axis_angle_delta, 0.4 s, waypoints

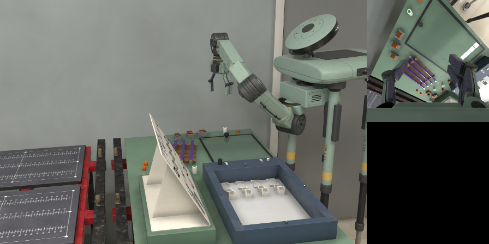R 478 -236 1104, -1 1 -100, -38 92 1, 92. Base. Camera 1518 1678 1675, -38 -87 -32, -91 41 -2

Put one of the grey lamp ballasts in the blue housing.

position: 1.2 -8.2 -3.0; rotation: 0.00 -0.01 1.00 42.8; gripper: 4.5
base: 0.0 0.0 0.0
